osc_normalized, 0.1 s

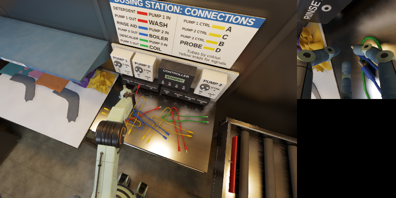R 666 278 958, 50 52 -69, -61 -35 -71, 28, tips 0 -22 147, 19 11 147, -19 11 146. Base. Camera 199 -141 1909, 44 20 -88, 38 -93 -2

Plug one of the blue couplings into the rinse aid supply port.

[-0.016, -0.008, -0.006, 0.009, 0.020, 0.062, 0.61, 0.000, 0.000, 0.000, 0.000, 0.000, 0.000, 0.000, 0.000, 0.000, 0.000, 0.000, 0.000]
